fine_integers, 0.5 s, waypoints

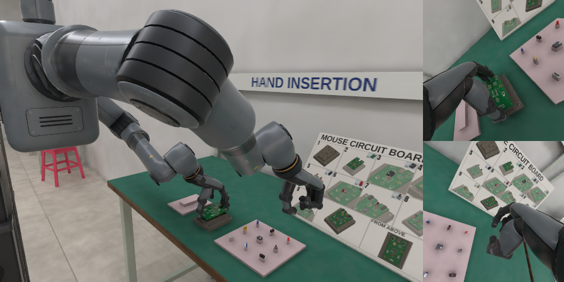R 522 -377 130, 0 0 -100, 98 -20 0, 9, tips 17 28 108, 26 64 109, 6 44 75, -13 40 67. L 447 -106 40, 0 0 -100, -100 -9 0, 85, tips 17 4 123, 28 -98 125, 6 -96 124, -13 -42 59. Base. Camera -1 -754 460, 55 80 -24, 82 -57 0
52193,-37688,12975,-24370,-19810,35,917,1693,2836,10767,2553,6421,10894,560,4386,7498,-1309,4012,6689,44714,-10625,4010,23235,-21137,-72,8472,1669,410,12339,2829,-9826,12463,560,-9599,12447,-1339,-4169,5926,0,0,0

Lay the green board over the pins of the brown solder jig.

52177,-37741,12986,-24375,-19809,40,924,1678,2813,10776,2529,6439,10901,560,4388,7510,-1311,4012,6700,44764,-10537,3765,22816,-20517,415,6991,1733,-77,12417,2830,-9424,12541,560,-9508,12453,-1329,-4173,5917,9,0,-3
